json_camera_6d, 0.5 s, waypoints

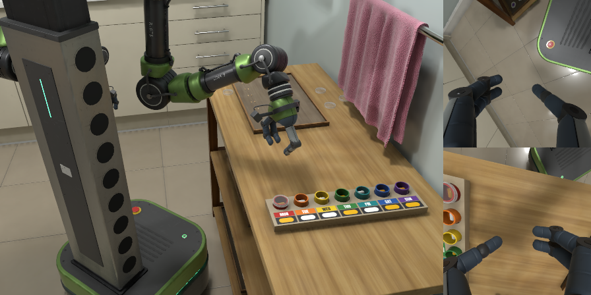R 155 3 1139, 2 84 55, -44 -48 76, 44, tips 0 -31 131, 12 31 132, -12 30 132. L -438 -138 1660, 18 61 77, -42 76 -50, 49, tips 0 34 146, 12 -33 147, -12 -33 147. Base. Camera 1482, -3 -83 -55
{"right": {"position": [0.155, 0.003, 1.139], "rotation": [-0.897, 0.259, -0.358, -0.442, -0.484, 0.755], "gripper": 0.044, "thumb": [0.000, -0.031, 0.131], "index": [0.012, 0.031, 0.132], "middle": [-0.012, 0.030, 0.132]}, "left": {"position": [-0.438, -0.138, 1.660], "rotation": [0.891, 0.233, -0.390, -0.418, 0.759, -0.500], "gripper": 0.049, "thumb": [0.000, 0.034, 0.146], "index": [0.012, -0.033, 0.147], "middle": [-0.012, -0.033, 0.147]}, "base": [0.000, 0.000, 0.000]}

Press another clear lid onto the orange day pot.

{"right": {"position": [0.205, -0.084, 1.249], "rotation": [-0.741, 0.386, -0.549, -0.671, -0.406, 0.621], "gripper": 0.044, "thumb": [0.000, -0.031, 0.129], "index": [0.012, 0.030, 0.130], "middle": [-0.012, 0.030, 0.130]}, "left": {"position": [-0.438, -0.138, 1.660], "rotation": [0.890, 0.234, -0.392, -0.420, 0.758, -0.499], "gripper": 0.049, "thumb": [0.000, 0.034, 0.146], "index": [0.012, -0.033, 0.147], "middle": [-0.012, -0.033, 0.147]}, "base": [0.000, 0.000, 0.001]}
